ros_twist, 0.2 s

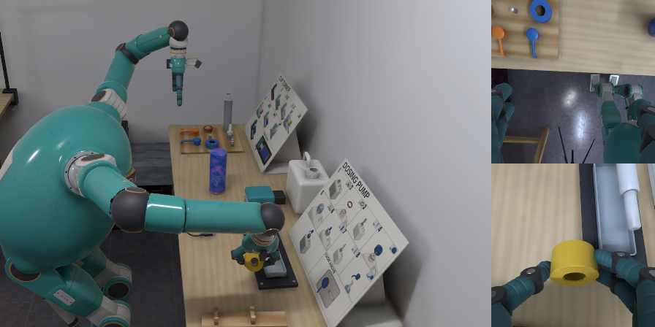R 490 -407 93, -1 48 -88, 100 1 0, 42, tips 0 -30 145, 12 29 146, -12 29 146. L 334 348 274, 0 0 -100, 0 -100 0, 126, tips 0 75 145, 12 -74 147, -12 -74 147. Base. Camera 246 -1450 938, 17 87 -46, 98 -16 6

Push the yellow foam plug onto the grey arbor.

right_twist: {linear: {x: 0.124, y: -0.009, z: 0.003}, angular: {x: 0.74, y: -0.01, z: -0.01}}
right_gripper: {position: 0.027}
right_thumb: {thumb_x: 0.000, thumb_y: 0.000, thumb_z: 0.000}
right_index: {index_x: 0.000, index_y: 0.000, index_z: 0.000}
right_middle: {middle_x: 0.000, middle_y: 0.000, middle_z: 0.000}
left_twist: {linear: {x: 0.000, y: 0.000, z: 0.000}, angular: {x: 0.00, y: 0.00, z: 0.00}}
left_gripper: {position: 0.126}
left_thumb: {thumb_x: 0.000, thumb_y: 0.000, thumb_z: 0.000}
left_index: {index_x: 0.000, index_y: 0.000, index_z: 0.000}
left_middle: {middle_x: 0.000, middle_y: 0.000, middle_z: 0.000}
cmd_vel: {linear: {x: 0.000, y: 0.000}, angular: {z: 0.00}}
